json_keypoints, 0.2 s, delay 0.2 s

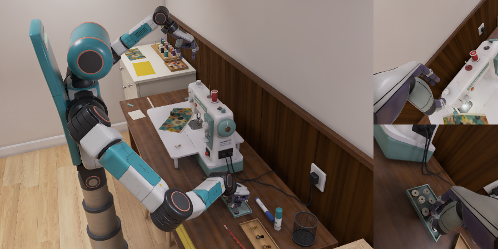R 528 -162 23, 0 0 -100, 91 42 0, 12, tips 15 34 121, 24 61 122, 5 60 123, -8 29 64, -17 31 57. L 533 385 481, 0 0 -100, -97 26 0, 42, tips 15 -19 122, 24 -76 123, 6 -76 123, -8 -31 78, -19 -32 70. Camera 34 -1176 1057, 25 83 -50, 95 -32 -6
{"right": {"points": [528.1, -161.5, 142.6, 513.3, -168.3, 22.7, 542.2, -154.9, 22.6], "thumb": [14.8, 33.9, 121.0], "index": [23.8, 61.3, 122.3], "middle": [5.5, 60.3, 122.5], "ring": [-7.6, 28.7, 64.2], "little": [-17.2, 30.6, 56.9]}, "left": {"points": [533.2, 384.9, 601.5, 503.1, 392.9, 481.5, 563.0, 376.8, 481.5], "thumb": [15.0, -18.7, 122.2], "index": [24.1, -75.9, 123.3], "middle": [6.4, -75.8, 123.0], "ring": [-8.3, -31.3, 78.2], "little": [-18.5, -32.3, 70.3]}}

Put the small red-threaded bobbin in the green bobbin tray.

{"right": {"points": [527.4, -161.4, 138.7, 518.2, -165.7, 18.7, 536.4, -157.3, 18.7], "thumb": [15.7, 44.1, 117.5], "index": [22.7, 55.0, 120.7], "middle": [5.4, 53.6, 119.6], "ring": [-7.9, 28.5, 63.5], "little": [-16.7, 30.6, 57.4]}, "left": {"points": [533.2, 385.1, 601.4, 502.8, 393.1, 481.4, 563.3, 376.9, 481.3], "thumb": [15.2, -18.6, 122.2], "index": [24.0, -75.3, 123.3], "middle": [6.4, -75.1, 123.0], "ring": [-8.4, -30.6, 77.3], "little": [-18.3, -32.2, 71.2]}}
